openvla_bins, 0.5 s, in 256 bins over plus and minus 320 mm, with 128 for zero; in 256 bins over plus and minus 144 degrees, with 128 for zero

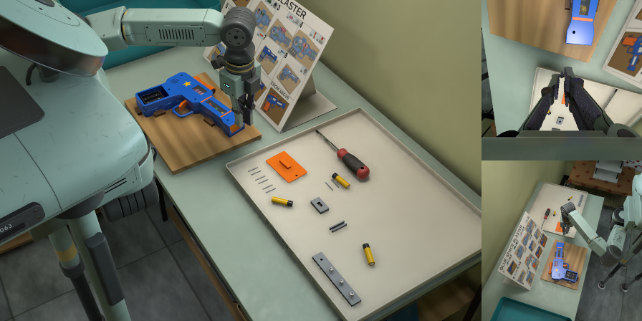R 3 -102 1346, 3 71 70, 70 -52 49, 8. Base. Camera 1004, -3 -71 -71

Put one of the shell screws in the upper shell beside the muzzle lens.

117 118 151 127 115 115 1 128 128 128
